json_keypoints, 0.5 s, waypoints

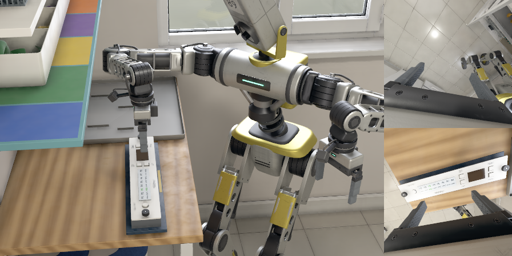R 423 -197 188, 0 0 -100, -79 -62 0, 109. L 358 380 199, 0 0 -100, -42 -91 0, 110. Base. Camera 1553 739 1075, -72 -48 -51, -56 83 -1
{"right": {"points": [423.6, -196.1, 308.2, 473.9, -156.7, 188.0, 372.9, -236.3, 188.4]}, "left": {"points": [358.5, 380.0, 318.8, 331.0, 320.7, 199.0, 385.6, 438.7, 198.6]}, "base": [0.0, 0.0, 0.000]}

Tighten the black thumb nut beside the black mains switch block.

{"done": true}
